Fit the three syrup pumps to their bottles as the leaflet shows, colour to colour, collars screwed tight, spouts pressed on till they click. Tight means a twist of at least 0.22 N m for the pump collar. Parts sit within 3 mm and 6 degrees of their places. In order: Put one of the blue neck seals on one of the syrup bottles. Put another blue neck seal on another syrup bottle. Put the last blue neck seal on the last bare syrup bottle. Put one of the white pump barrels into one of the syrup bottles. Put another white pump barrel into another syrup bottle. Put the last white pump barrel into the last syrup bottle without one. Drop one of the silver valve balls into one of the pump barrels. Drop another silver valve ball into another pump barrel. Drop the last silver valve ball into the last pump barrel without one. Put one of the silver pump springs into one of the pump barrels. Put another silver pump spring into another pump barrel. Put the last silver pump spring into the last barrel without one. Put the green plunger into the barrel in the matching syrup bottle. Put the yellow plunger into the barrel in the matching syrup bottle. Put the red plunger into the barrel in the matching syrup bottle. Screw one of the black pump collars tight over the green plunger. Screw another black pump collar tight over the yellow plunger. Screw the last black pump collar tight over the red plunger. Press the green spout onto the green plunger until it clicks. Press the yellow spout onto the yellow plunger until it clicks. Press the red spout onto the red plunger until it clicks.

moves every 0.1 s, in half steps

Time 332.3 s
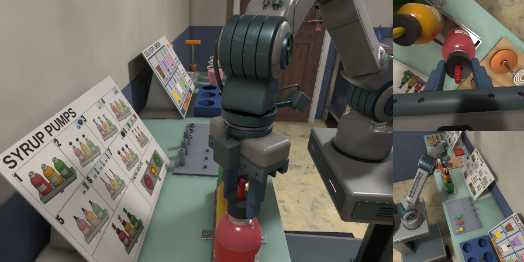C527 R517574335500600500549500413042e564493412

R500504504500624500500
R503504503500626500500
R503504503500628500500
R503504503500628500500
R501504503500628500500
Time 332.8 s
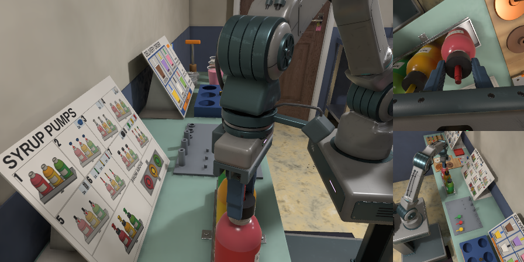C527 R517574335500600500443500418042e570490407

R501504503500626500500
R501504503500626500500
R501504503500626500500
R501504503500628500500
R501504503500626500500
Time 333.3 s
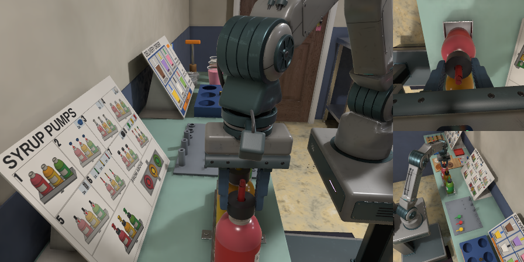C527 R517574335500600500401500515042e575489402

R502504501500626500500
R502504501500626500500
R500504500500626500500
R499504502500626500500
R499504502499626502500
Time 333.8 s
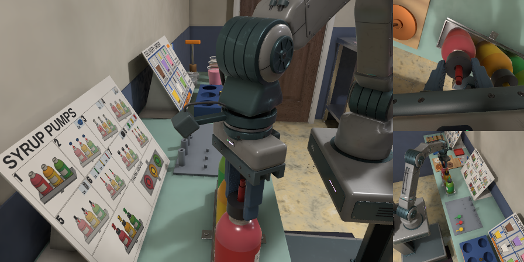C527 R517574335500600500469500595042e579489397

R499504502499628502500
R499504502500628500500
R499504502500626500500e510526445
R499504502499626502500
R499504502499626502500
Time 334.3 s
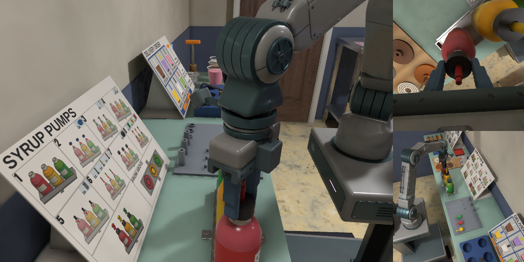C527 R517574335500600500572500569042e585489391

R499504502500626500500
R499504502500626500500
R499504502499626502500
R499504502499618502514
R499504502499578502510
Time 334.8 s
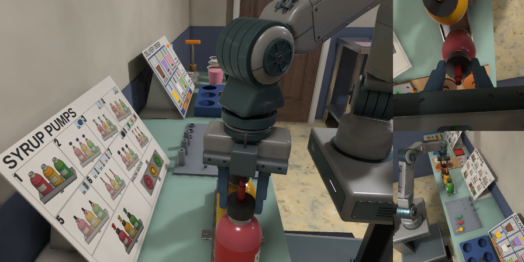C527 R517575335500600500597500477042e589490385

R500502504
R500500504500506500500
R500500504
hold
hold
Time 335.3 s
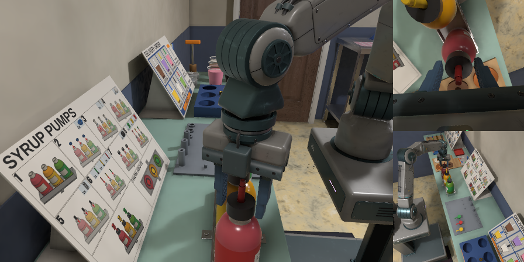C527 R517575335500600500589500454052e589491385

hold
R501502503500450500500
R501502503500400500500
R498500504500374500500
R498500504500374500500
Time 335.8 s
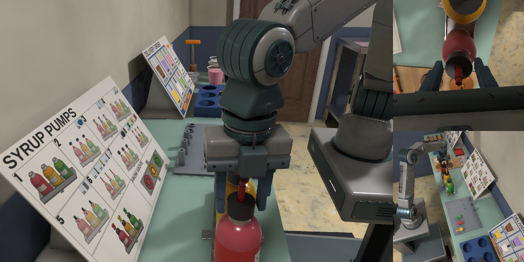C527 R517575335500600500598500519052e587490388

R501500503500374500500
R501502503500374500500
R501502503500374500500
R500502504501372498500
R500502504501372498500e473522487
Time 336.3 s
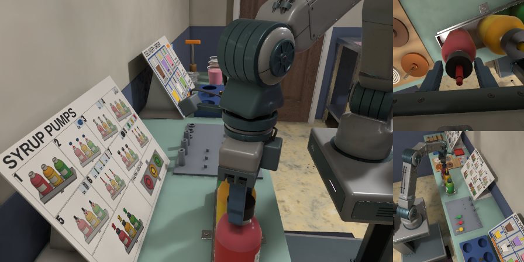C527 R517575335500600500525500597052e582489394

R500502504500374500500
R502502501500374500500
R501500503500374500500
R500500504500372500500
R500502504500372500500
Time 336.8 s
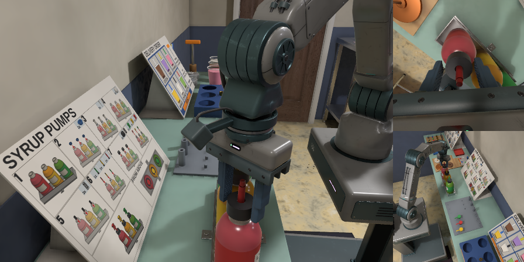C527 R517575335499600500424499565052e578488398

R500502504501374498500
R500502504501374498500
R501502503500374500500
R501502503500372500500
R500502504500372500500
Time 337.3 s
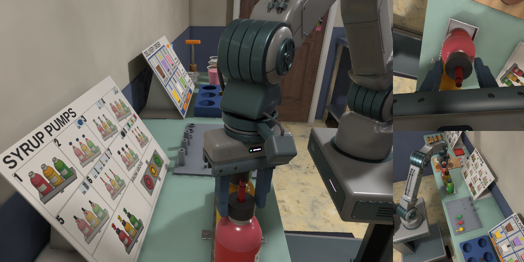C527 R517575334500600501409500460052e573489404

R500502504498374499500
R500500504498374499500
R500500504500382500460
R500502504500422500460
R501500503499468502460
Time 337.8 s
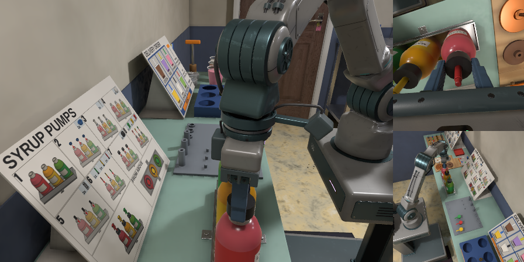C527 R517575335500600500475500403041e567491409

hold
R501502503498508499500
R501502503498550499500
R501502503500596500500
R501502503500622500500
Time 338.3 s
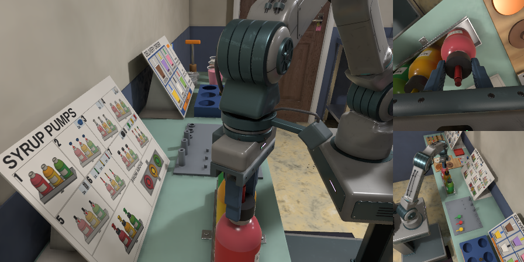C527 R517575335500600501445500416041e569490407

R501502503500626500500
R501502503500626500500
R501502503500628500500
R501502503500628500500
R501502503500626500500e514518447
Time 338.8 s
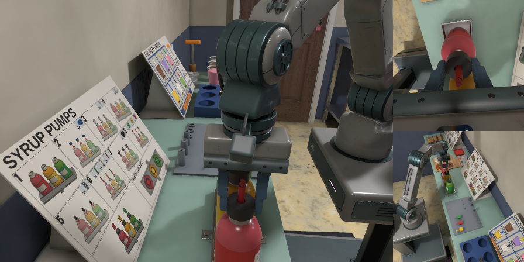C527 R517575335500600500403500524041e574489402

R501502503500626500500
R501502503500626500500
R499502502500628500500
R499502502500628500500
R499502502500628500500
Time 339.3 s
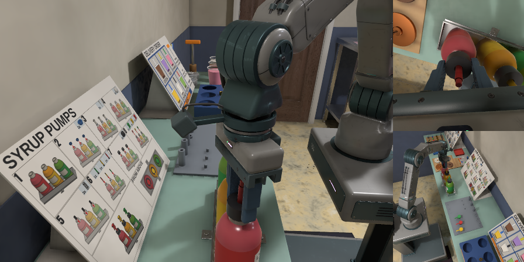C527 R517575335500600500469500595041e580489396

R499502502500626500500
R501502503500626500500
R501502503500626500500
R501502503500628500500
R501502503500628500500
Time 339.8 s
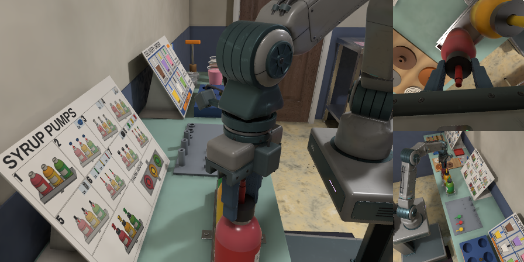C527 R517575335500600500572500570041e584489391

R501502503500626500500
R501502503500626500500
R501502503500626500500
R501502503500620500515
R501502503500578500511
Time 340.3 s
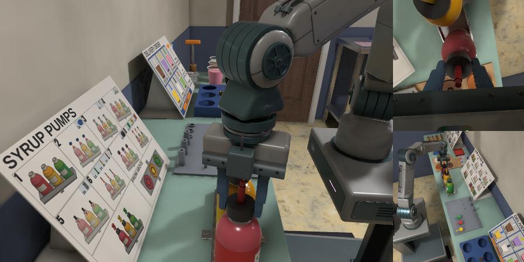C527 R517576335500600500592500460055e589491385

R501502503500532500500
hold
hold
hold
R498500504500450500500
R498500504500400500500
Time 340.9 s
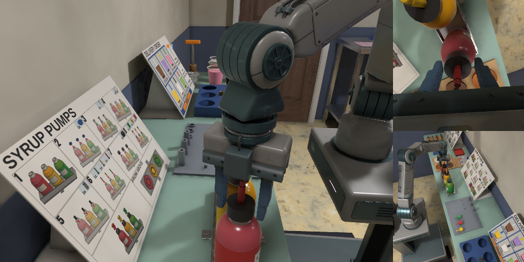C527 R518576334500600500594500465052e589491385

R497500505500374500500
R500502504500374500500e476518491
R501502503500374500500
R501502503500372500500
R500500504500372500500
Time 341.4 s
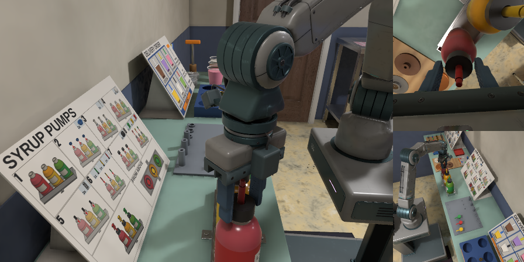C527 R517576335500600500573500568052e585489391

R500500504500374500500
R501502503500374500500
R501502503500372500500
R500502504501372498500
R500500504501374498500
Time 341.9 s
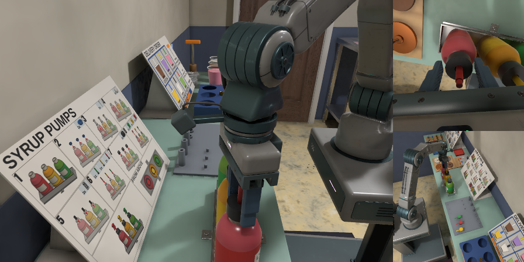C527 R517576335500600500470500595052e580489396

R500502504500374500500
R501502503500374500500
R501502503500372500500
R499502502500372500500
R500502504500374500500
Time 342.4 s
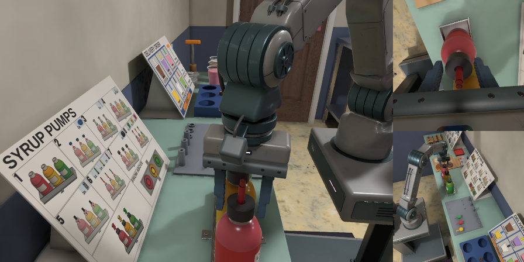C527 R517576335500600500403499525052e574489402

R500500504500374500500
R500500504500374500500e468526488
R501502503498372499500
R501502503500372500500
R500502504500374500500
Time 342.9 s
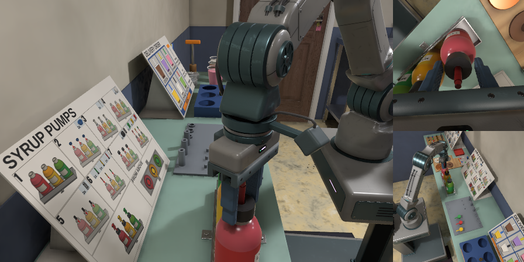C527 R517576335500600500444500417052e569490407

R500500504500374500500
R500500504500374500500
R500500504500372500500
R501502503498380499460
R501502503498422499460
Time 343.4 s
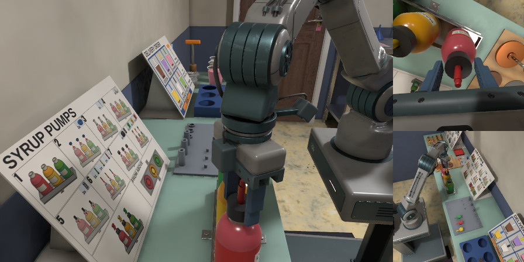C527 R517576335500600501540501408051e563493412

R501502503498470499460
R500502504500496500490
R500502504500500500490
R500502504500500500490
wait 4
R501502503500546500500
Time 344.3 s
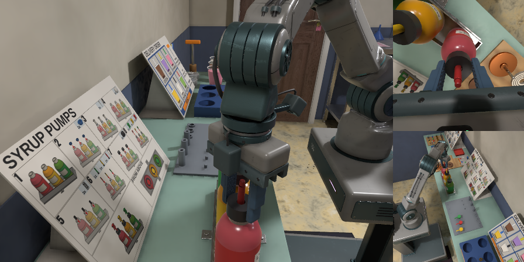C527 R517576335500600500560501420042e562494413

R501502503500594500500
R501502503500618500500
R501502503500618500500
R501502503500618500500
R501502503500620500500
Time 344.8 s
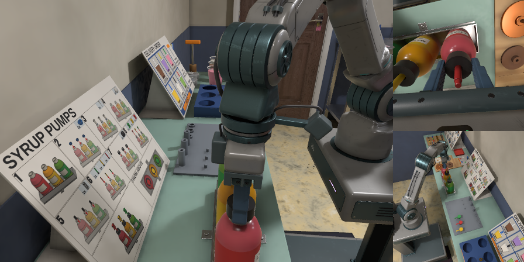C527 R517576335500600500471500404042e567491408

R501502503500620500500
R501502503500618500500
R501502503500618500500
R501502503500620500500
R501502503500620500500
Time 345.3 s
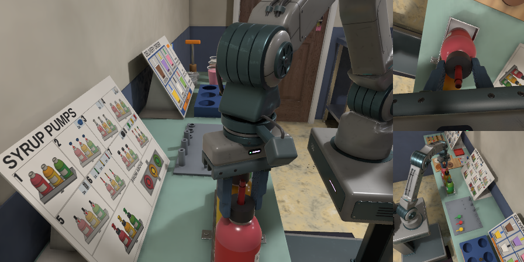C527 R517576335500600500402500478042e573489403

R499504502500618500500
R499504502500618500500
R499504502500620500500
R499504502500620500500e511520448
R499504502500618500500
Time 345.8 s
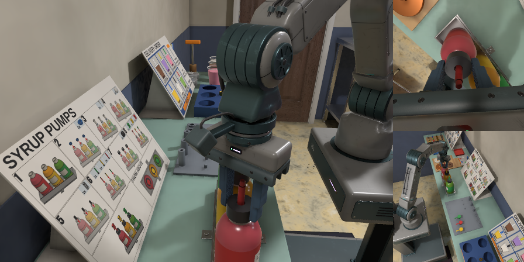C527 R517576335500600500425500566042e578489398

R499504502500618500500
R499504502500620500500
R499504502500620500500
R499504502499618502500
R499504502499618502500
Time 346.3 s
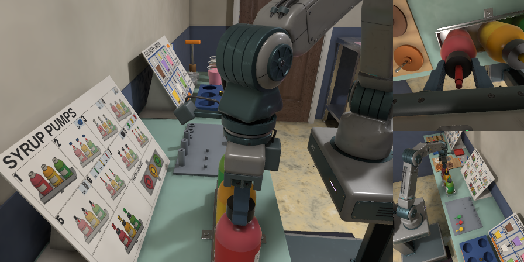C527 R517576335500600500530500595042e582489393

R499504502500620500500
R499504502500620500500
R499504502500618500500
R499502502499610502500
R501502503499600502500
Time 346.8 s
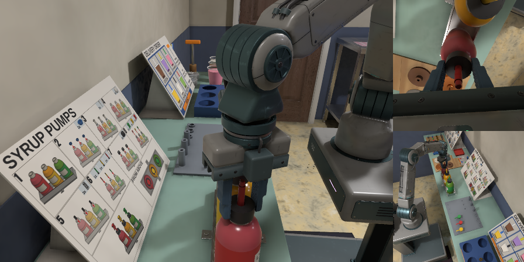C527 R517576335500600500597500523042e586490388

R501502503499588502500
R501502503499578502500
R500502504499566502500
R500502504499556502500
R500502504499544502500
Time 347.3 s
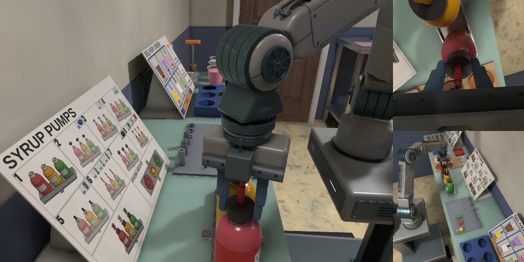C527 R517577335500600500593500463042e589491385

R500502504500538500500
R501502503500524500500
hold
hold
R501502503500514500500
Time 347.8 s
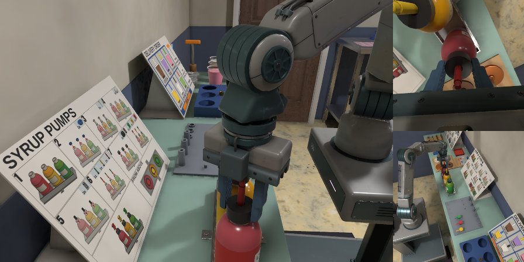C527 R517577335500600500583500445041e590491384

R501502503500528500500
R501502503500534500500
R501502503500534500500
R501502503500524500500
R501502503500514500500
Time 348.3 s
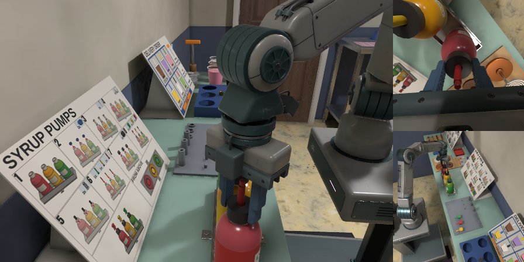C527 R517577335500600500569500428042e591492382

hold
hold
R501502503500504500514
R501502503500504500510
hold
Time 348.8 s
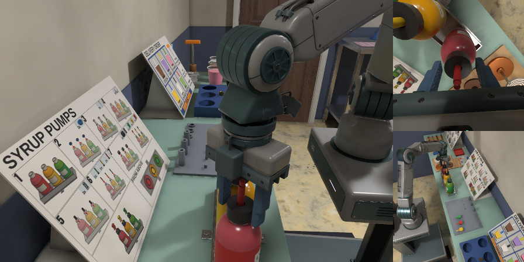C527 R517577334500600500568500426051e591492382

hold
R500498504
R500484504
R500466504
R500438504e499514482
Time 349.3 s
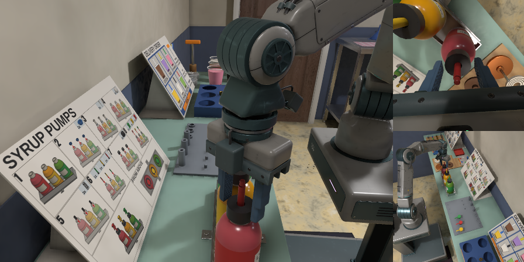C527 R517573335500600500567500426052e591491383

R501418507500500500490e501510487
R503408517e500504496
R503416532500496500500
R505440555500484500500
R508468574500470500500
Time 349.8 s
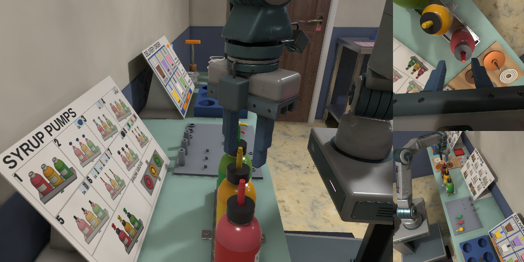C527 R518553340500600500570500429042e595486390

R509498595500454500500
R508520605500440500500
R509536610500434500500
R509538610500432500500
R510540611501432498500
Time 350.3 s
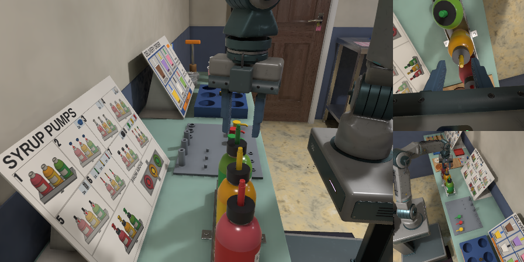C527 R520557363499600500594500466042e599477407

R509540610503432499500
R509540610502432501500
R509538610500432500500
R510538611500434500500
R509540608500432500500
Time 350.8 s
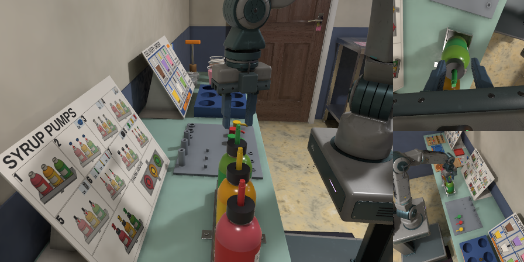C527 R523568393500600500595500531042e601473420

R509540608500432500500
R509540610503432499500
R509540610503432499500
R509542610502432501500
R510542611500432500500
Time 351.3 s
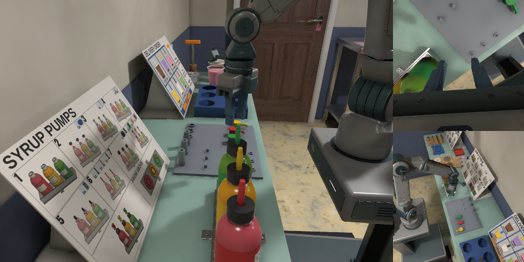C527 R526578420499600500561500579042e601472427

R510542611501432498500
R509540610501432498500
R507542609502432501500e471508500
R508548605502432501500
R509556595501434498500
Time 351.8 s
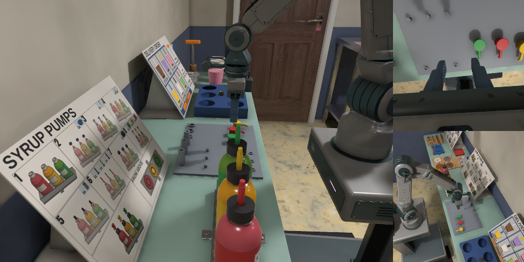C527 R528588446499600500506500600042e593474430

R507568571501438498500
R504576548500444500500
R501568522502458501500
R499550511502474501500
R498526504
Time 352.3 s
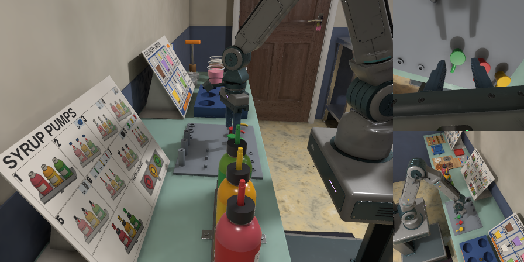C527 R529603457500600500465500594042e580479435

R501510503
hold
hold
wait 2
R499506502
hold
